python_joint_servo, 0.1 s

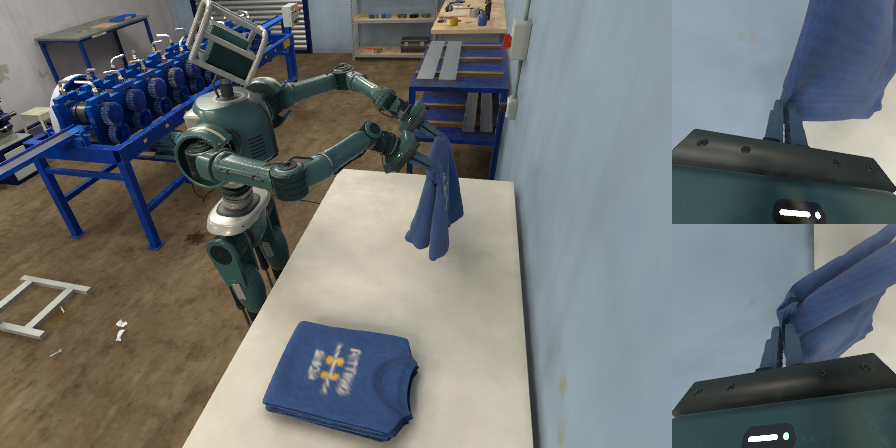R joints 93 22 -90 89 -137 56 -17, 649 -4 1195, 80 27 -53, -55 0 -83, 6. L joints 96 46 -94 97 -134 54 -24, 657 197 1198, 84 -8 -53, -53 0 -85, 5. Torso joints 509. Base. Camera 730 -1173 1817, -26 77 -58, 96 27 -7
right.servo_j([1.622, 0.390, -1.572, 1.549, -2.383, 0.975, -0.289])
right.gripper.move(0.006)
left.servo_j([1.683, 0.798, -1.642, 1.700, -2.345, 0.940, -0.421])
left.gripper.move(0.005)
torso.move(0.509)
base.move(0.000, 0.000, 0.000)

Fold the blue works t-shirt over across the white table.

right.servo_j([1.588, 0.329, -1.579, 1.431, -2.441, 0.904, -0.296])
right.gripper.move(0.007)
left.servo_j([1.641, 0.780, -1.642, 1.608, -2.395, 0.851, -0.433])
left.gripper.move(0.000)
